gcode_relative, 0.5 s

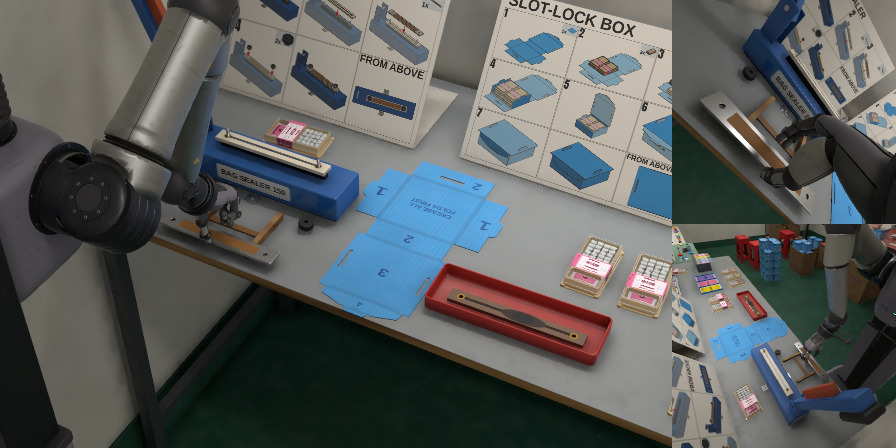R 370 -80 37, 0 0 -100, 100 0 0, 38, tips 12 14 104, 20 65 105, 6 65 106, -8 34 55. Camera -685 -938 1239, 64 39 -67, 49 -87 -3

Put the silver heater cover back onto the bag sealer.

G91 G1 X1.3 Y0.8 Z-10.9 A0.0 B0.0 C0.0 S42.1
M100 (thumb) 0.0 -1.6 0.0
M100 (index) 0.0 1.9 0.0
M100 (middle) 0.0 1.9 0.0
